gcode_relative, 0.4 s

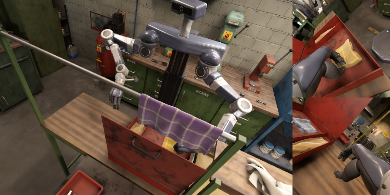R 444 -205 137, 29 10 -95, 90 32 31, 36, tips 15 21 124, 24 73 126, 6 72 125, -10 41 66, -21 39 60. L 463 263 28, 0 -7 -100, 1 100 -7, 0, tips 16 -42 122, 24 -56 125, 6 -57 124, -11 -43 56, -22 -42 51. Base. Camera 1052 180 873, -71 -24 -66, -44 89 15

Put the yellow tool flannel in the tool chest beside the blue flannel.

T1 G91 G1 X0.0 Y0.0 Z0.0 A0.0 B0.0 C0.0 S36.0
T2 G91 G1 X0.6 Y0.8 Z4.0 A0.0 B0.0 C0.0 S18.0
T2 M100 (thumb) -1.3 23.6 6.6
T2 M100 (index) 1.3 -16.9 3.3
T2 M100 (middle) 0.6 -12.0 3.1
T2 M100 (ring) 0.3 2.7 9.3
T2 M100 (little) 0.2 1.8 7.9
